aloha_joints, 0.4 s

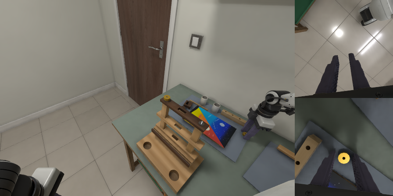R joints 86 86 -120 67 -76 59 107, 324 -666 800, 0 0 -100, -77 63 -1, 39. L joints 96 51 -113 140 -102 76 -20, 280 180 900, 0 0 -100, -94 34 0, 24. Torso joints 398. Base. Head -20 40. Camera 150 -29 1377, 72 -26 -64, -34 -94 0
[1.678, 0.883, -1.967, 2.444, -1.772, 1.321, -0.341, 0.18, 1.495, 1.494, -2.087, 1.176, -1.327, 1.023, 1.872, 0.31, 0.398, 0.000, 0.000, 0.000, -0.350, 0.697]

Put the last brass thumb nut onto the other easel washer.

[1.678, 0.883, -1.967, 2.444, -1.772, 1.321, -0.341, 0.18, 1.493, 1.493, -2.086, 1.166, -1.311, 1.025, 1.856, 0.00, 0.398, 0.000, 0.000, 0.000, -0.347, 0.698]
